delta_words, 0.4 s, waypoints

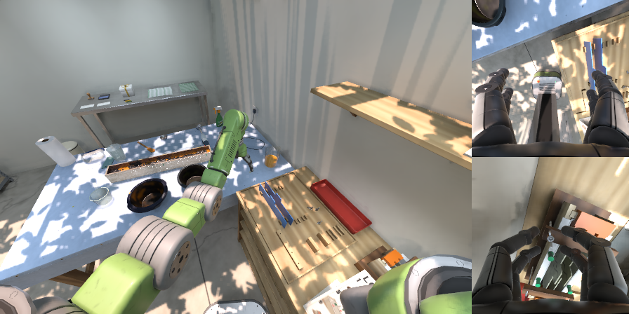R 788 695 -13, 1 100 -1, -70 0 -72, 33, tips 19 -24 147, 18 25 146, -18 24 146, -18 -25 146. L 0 556 520, 0 100 0, 100 0 6, 126, tips 18 74 147, 18 -74 147, -18 -74 147, -18 74 147. Base. Camera 850, 0 68 73, 100 0 0

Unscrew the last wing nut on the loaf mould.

R left 1 down 1 cw 48 open 1t500500500i500500499m500500500r500501501 L right 0 tipaway 0 B500500500
